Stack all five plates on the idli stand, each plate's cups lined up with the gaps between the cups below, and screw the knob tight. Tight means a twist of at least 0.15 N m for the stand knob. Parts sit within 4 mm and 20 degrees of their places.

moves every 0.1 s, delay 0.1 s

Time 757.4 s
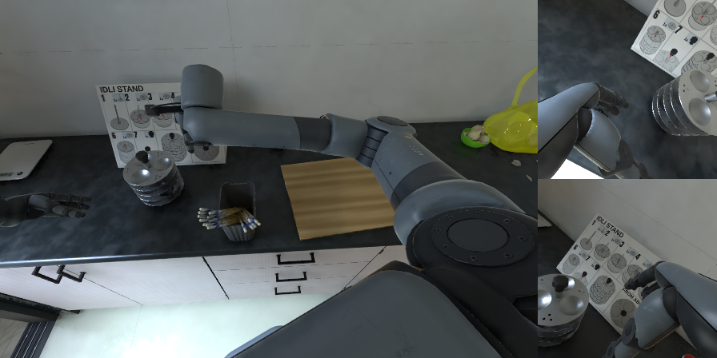C551 R451595369476597503461487591069t517487622i529601625m506544575r487540567e558574333 L379628331580559515552445435096t517513622i529394623m506393625r482393621e378560227

done
